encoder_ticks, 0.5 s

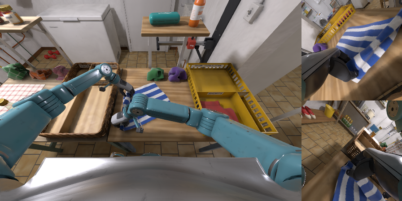R joints 48 3 -77 95 48 -64 -10, 306 148 52, 0 0 -100, -1 100 0, 3, tips 16 41 123, 21 58 125, 5 60 125. L joints 61 28 -67 62 92 -65 -69, 525 158 23, 1 8 -100, 0 100 8, 14, tips 15 -33 124, 21 -61 125, 4 -61 125. Torso joints 339. Base. Head 0 57. Camera 127 0 581, 54 0 -84, 0 -100 0
2589,2083,1174,3134,2593,1322,1938,3,16,41,123,21,58,125,5,60,125,2744,2371,1281,2754,3090,1306,1262,14,15,-33,124,21,-61,125,4,-61,125,339,0,0,2048,2049,2700

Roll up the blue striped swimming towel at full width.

2590,2083,1175,3134,2593,1322,1939,0,17,51,119,20,50,122,5,56,123,2749,2374,1277,2766,3081,1302,1279,31,15,-23,124,21,-68,125,4,-68,125,339,0,0,2048,2049,2700
